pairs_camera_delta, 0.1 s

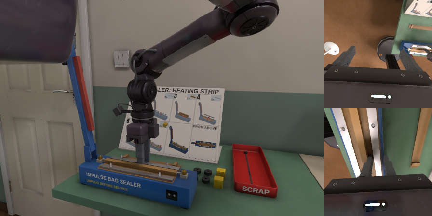R -55 156 615, 0 98 19, 36 -18 92, 27. L -388 -207 779, 0 98 18, 94 6 -33, 110. Base. Camera 341, 0 -98 -18

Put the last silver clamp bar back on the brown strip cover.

R: position x=-1 y=+1 z=-1 rotation rx=-0.2 ry=+0.0 rz=+0.0 grip=+3 | L: position x=+0 y=+0 z=+0 | base forward=+0 left=+0 turn_left=+0.0
